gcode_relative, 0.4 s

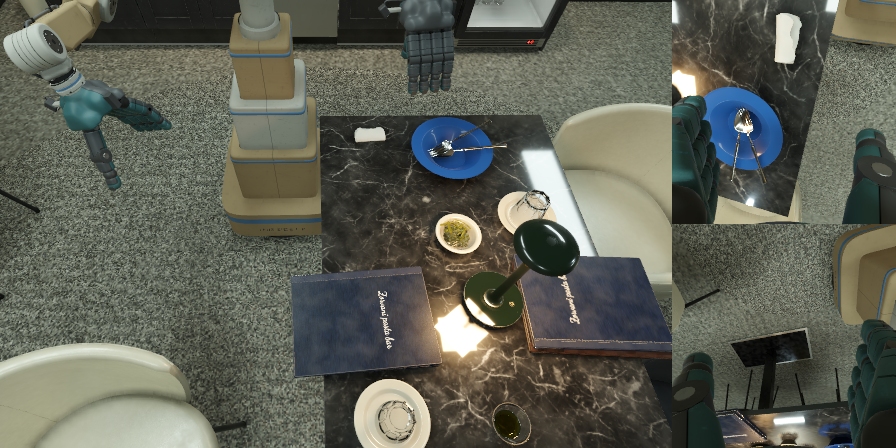R 500 -271 893, 9 30 -95, -97 25 -1, 156, tips 0 -96 181, 43 93 184, 14 93 184, -14 93 184, -43 93 184. L 267 441 946, 20 3 -98, -97 -15 -20, 156, tips 0 97 180, 43 -93 183, 14 -93 183, -14 -93 183, -43 -93 183. Camera 1159 179 1630, -51 4 -86, 3 100 2

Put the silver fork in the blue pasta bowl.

T1 G91 G1 X0.0 Y-0.1 Z0.0
T2 G91 G1 X-1.0 Y0.9 Z0.7
